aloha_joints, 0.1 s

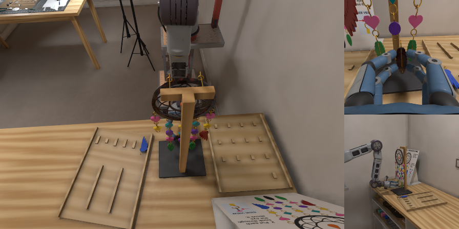R joints 8 66 127 -3 -92 88, 822 -77 901, 98 -10 -20, -10 -100 2, 19, tips 19 -17 146, 18 17 146, -18 17 146, -18 -16 146. Torso joints 513. Base. Camera 1146 -105 1551, -56 1 -83, 6 100 -2
[0.146, 1.158, 2.213, -0.046, -1.601, 1.540, 0.15, 0.019, -0.017, 0.146, 0.018, 0.017, 0.146, -0.018, 0.017, 0.146, -0.018, -0.016, 0.146, 0.513, 0.000, 0.000, 0.000]

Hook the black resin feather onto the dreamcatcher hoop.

[0.121, 1.169, 2.184, -0.032, -1.611, 1.537, 0.03, 0.019, -0.013, 0.145, 0.018, 0.009, 0.144, -0.018, 0.010, 0.144, -0.018, -0.009, 0.144, 0.513, 0.000, 0.000, 0.000]
